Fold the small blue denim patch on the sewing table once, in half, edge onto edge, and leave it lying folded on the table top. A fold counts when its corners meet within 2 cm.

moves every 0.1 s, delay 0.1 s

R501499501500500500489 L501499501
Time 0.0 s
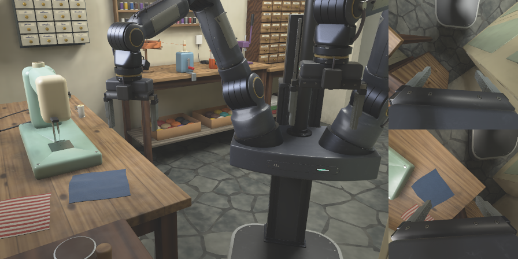C519 R460574451500600500598500478110e505488509 L567558410500600500598500478110e628487458

R495503500500498500500
R485508499500495500478
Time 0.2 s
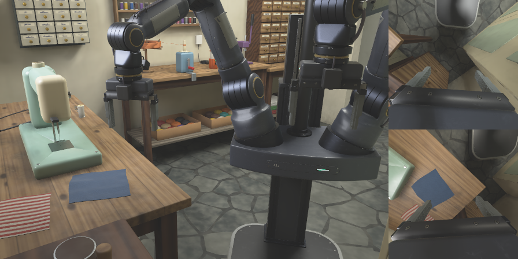C519 R459575451500600500598500479110e505488509 L567558410500600500598500478110e628487458

R474514498500492500500
R466519497500491500467
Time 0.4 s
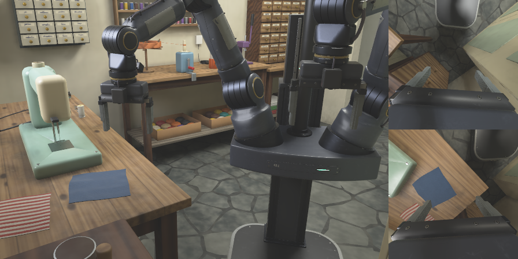C519 R456576451500600500598500482110e503489506 L567558410500600500598500478110e628487458

R462522497500490501500
R462522497499490501480
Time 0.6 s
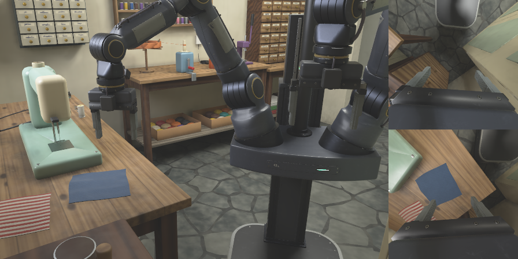C519 R447582450501600501600499491079e499492501 L567558410500600500598500478110e628487458

R463523497499490501500
R463524496500491501489
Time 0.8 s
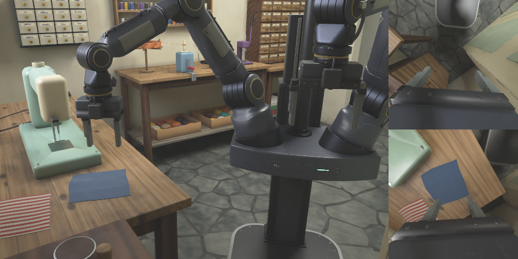C519 R438587449500600500600500499066e494496497 L567558410500600500598500478110e628487458

R465525496500491500500
R466527497500490500489
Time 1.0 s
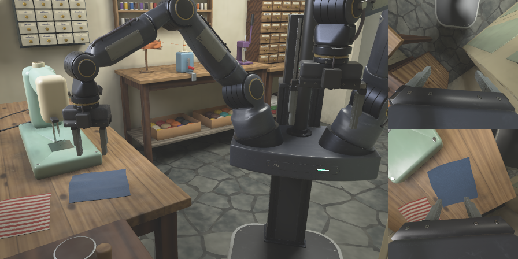C519 R430593448500600500600499506055e488502493 L567558410500600500598500478110e628487458

R469530497499490501500
R472534497499490501500
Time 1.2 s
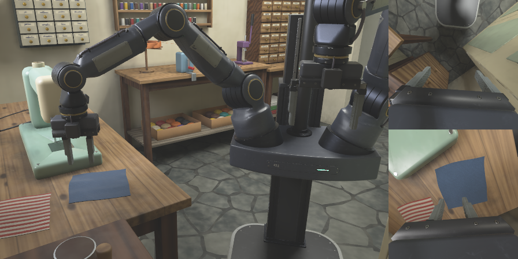C519 R424597447501600500599499511044e482508489 L567558410500600500598500478110e628487458

R479532498500491501500
R489526499500492501500
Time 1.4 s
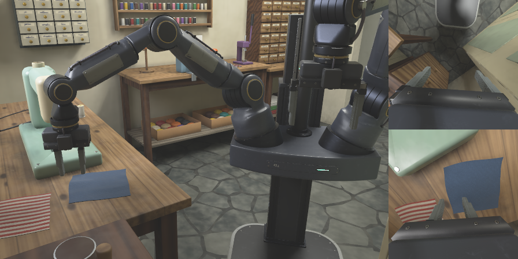C519 R416607446501600500598499521044e477516487 L567558410500600500598500478110e628487458

R496519500500494501500
R500512500
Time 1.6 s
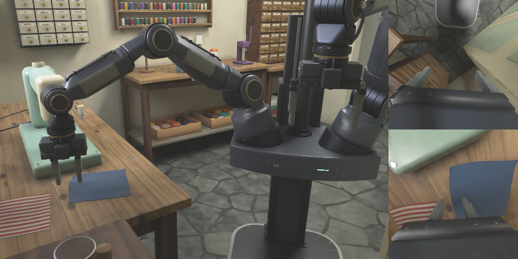C519 R414613446500600500596499526044e474521485 L567558410500600500598500478110e628487458

R501505500
hold
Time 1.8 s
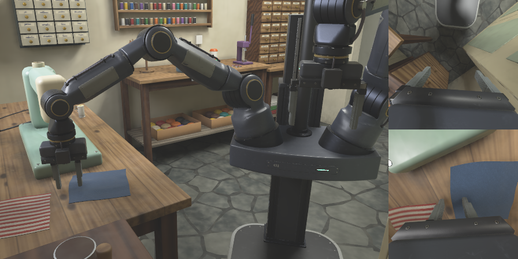C519 R414615446500600500596500528044e473523485 L567558410500600500598500478110e628487458

R501499501
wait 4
R502497501
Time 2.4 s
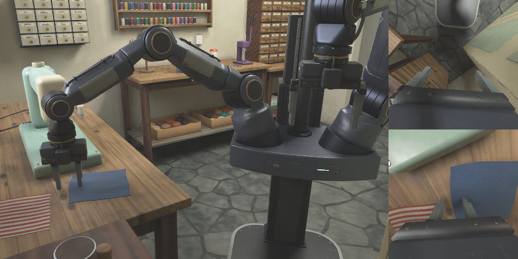C519 R414615446500600500596500527044e473523485 L567558410500600500598500478110e628487458

hold
hold
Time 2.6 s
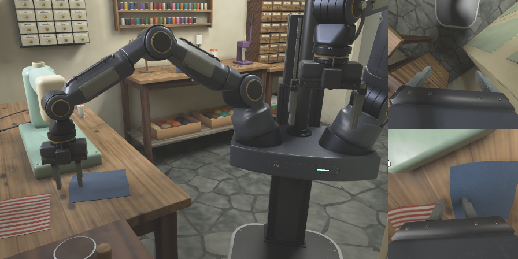C519 R414615446500600500596500527044e474522485 L567558410500600500598500478110e628487458

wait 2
R503501500499500500500
R504503499
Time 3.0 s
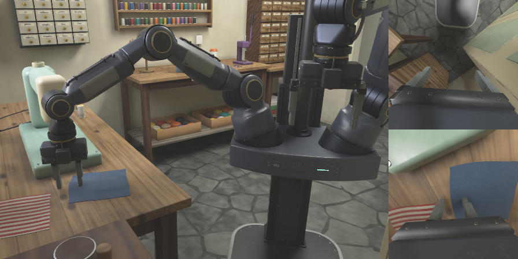C519 R414615446500600500596500527044e474522485 L567558410500600500598500478110e628487458

R504503498
R503503498
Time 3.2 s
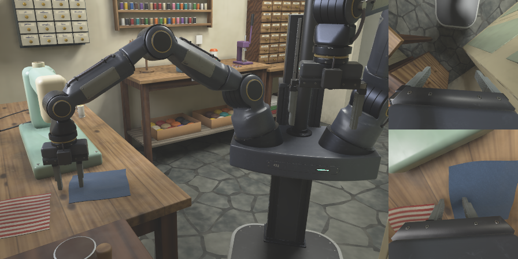C519 R415616446500600500596500527044e474522485 L567558410500600500598500478110e628487458

R501504500
R501505501
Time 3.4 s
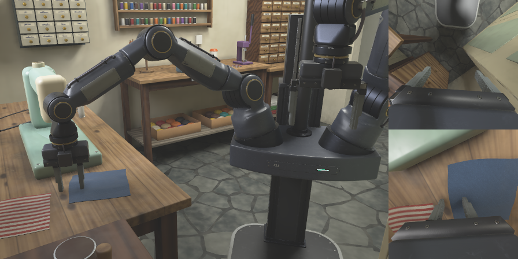C519 R416616445500600500596500527044e474522485 L567558410500600500598500478110e628487458

R501499501
hold
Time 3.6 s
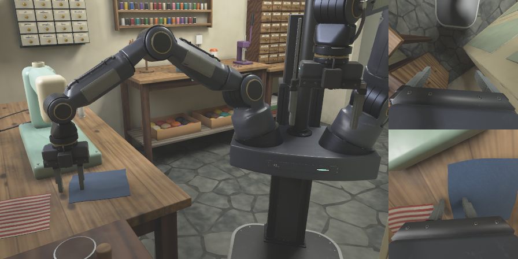C519 R416617445500600499596500527044e473523485 L567558410500600500598500478110e628487458

hold
hold
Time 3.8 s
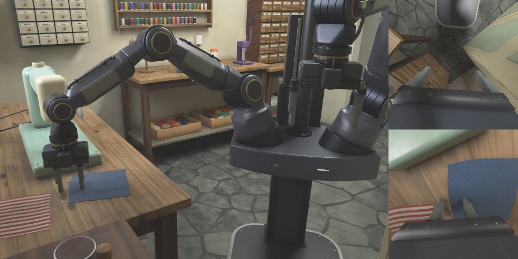C519 R416617445500600500596500527044e473523485 L567558410500600500598500478110e628487458

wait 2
R501500501
R501502501500500500460
R501502501500500500460
R501502501500500500460
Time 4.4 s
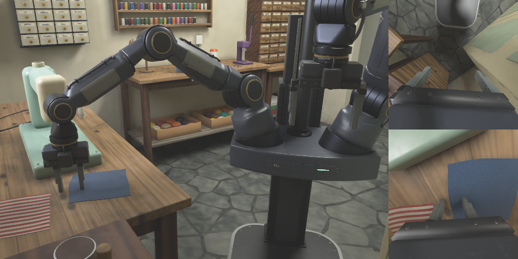C519 R416617445500600500596500527044e473523485 L567558410500600500598500478110e628487458

hold
hold
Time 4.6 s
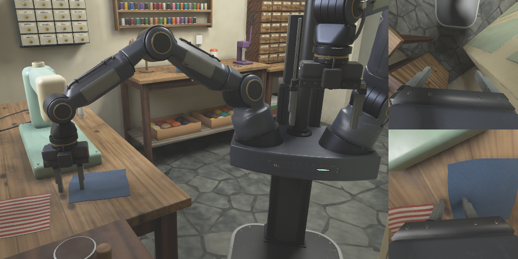C519 R416617445501600500596500527044e473523485 L567558410500600500598500478110e628487458

R500502501500500501469
hold
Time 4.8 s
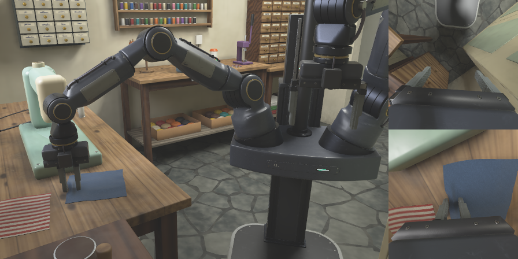C519 R416617445501600500596499527024e473523485 L567558410500600500598500478110e628487458

R501502500
hold
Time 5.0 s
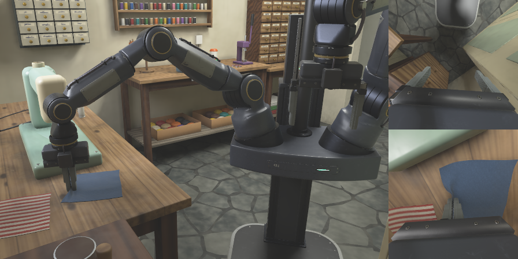C519 R416617445500600500596500527003e473523485 L567558410500600500598500478110e628487458

hold
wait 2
R502496501
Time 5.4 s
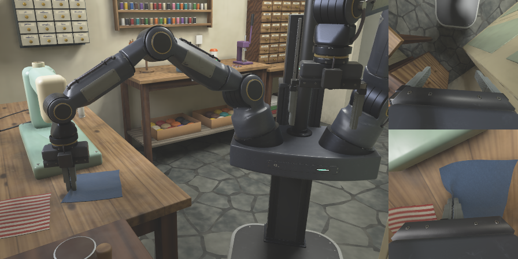C519 R416617445500600500596500527003e473523485 L567558410500600500598500478110e628487458

R504489501
R507481502499501502500
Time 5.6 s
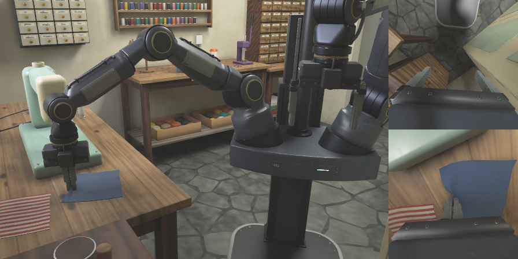C519 R416616445500600500596500527003e474522485 L567558410500600500598500478110e628487458

R510475503499501504500
R515474505499500505500
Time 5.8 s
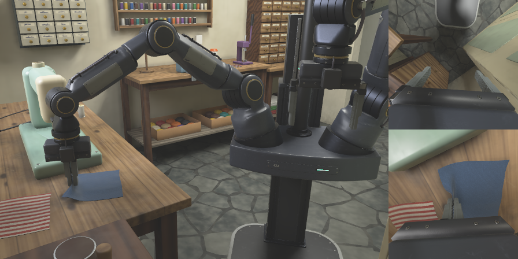C519 R417612446498600499596502526003e475519486 L567558410500600500598500478110e628487458

R521475506499500506500
R527479507498500506500
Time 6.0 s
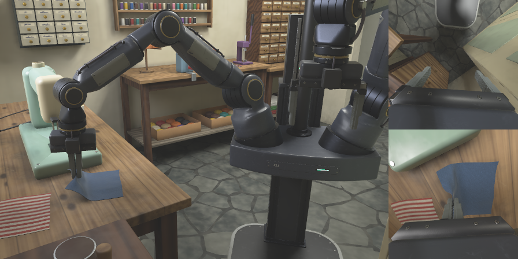C519 R420608446495600499596505527003e479513488 L567558410500600500598500478110e628487458

R531484508498500506500
R531494509498500506500
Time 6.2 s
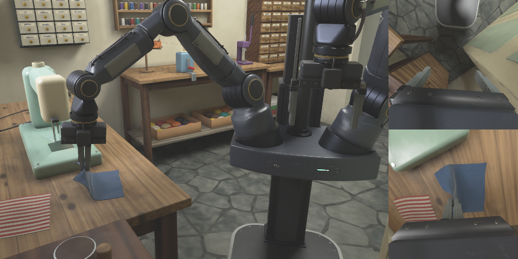C519 R425603448491600497596510526003e484505492 L567558410500600500598500478110e628487458

R528503508499500507500
R525511507499500506500
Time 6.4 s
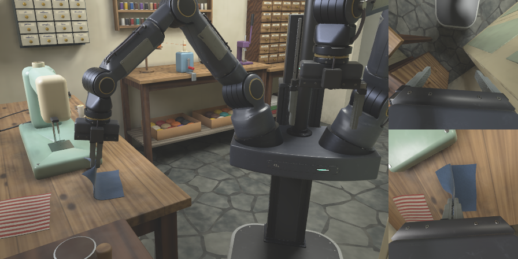C519 R434602450484599495595516526003e490500495 L567558410500600500598500478110e628487458

R522515505498500505500
R518518505498501505500
